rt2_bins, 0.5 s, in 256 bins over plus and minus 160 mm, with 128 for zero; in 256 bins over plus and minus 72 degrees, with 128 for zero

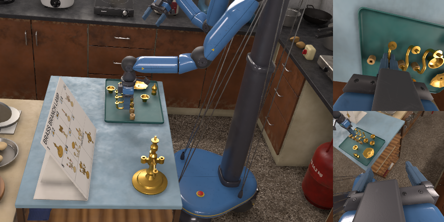R 417 -363 264, 55 50 -67, 67 -74 0, 94. L 549 164 42, 0 0 -100, 1 -100 0, 8. Base. Camera 640 1757 1126, -15 -81 -56, -99 10 12

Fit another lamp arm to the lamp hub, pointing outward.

0 128 128 128 128 128 128 0 122 146 164 128 128 143 242 128 128 128
